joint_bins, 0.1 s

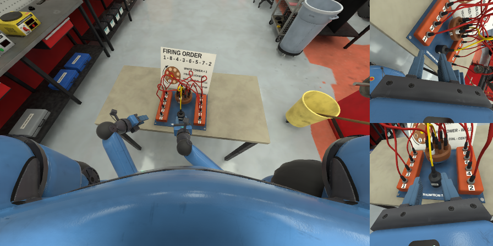R joints -52 -12 118 132 61 54, 451 20 182, 90 9 -43, 9 -100 -2, 42. L joints 25 -14 137 35 -92 -163, 430 236 214, 62 -35 -71, 28 -74 61, 32. Torso joints 806. Base. Head 0 63. Camera 93 0 832, 45 0 -89, 0 -100 0

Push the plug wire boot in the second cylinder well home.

127 125 132 122 135 132 224 128 128 128 128 128 128 196 128 128 128 128 128 128
